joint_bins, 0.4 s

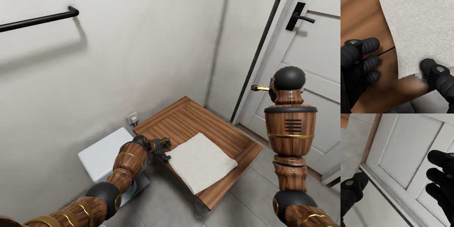R joints 32 13 103 -11 -97 6, 676 -400 887, 56 -41 -72, 76 -9 64, 71, tips 0 -45 145, 23 44 147, 0 44 147, -23 44 147. L joints 30 -6 37 34 -48 -5, 659 48 483, 34 -51 -79, -94 -26 -24, 50, tips 0 38 145, 23 -29 147, 0 -30 147, -23 -29 147. Torso joints 607. Head 3 46. Camera 131 4 1332, 70 3 -72, 5 -100 0

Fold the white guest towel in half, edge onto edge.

128 128 128 128 128 128 145 128 128 128 128 128 128 128 128 128 128 128 128 119 130 168 117 101 147 115 128 126 128 128 125 128 128 125 128 128 125 128 128 128 128
